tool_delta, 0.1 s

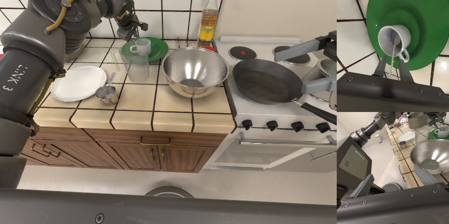R 250 169 229, -89 45 6, 13 13 98, 110. L -182 352 732, 0 82 58, -47 51 -72, 33. Camera 444, 0 81 59, 100 0 0

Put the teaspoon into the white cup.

R500500500 L498497484499501500527
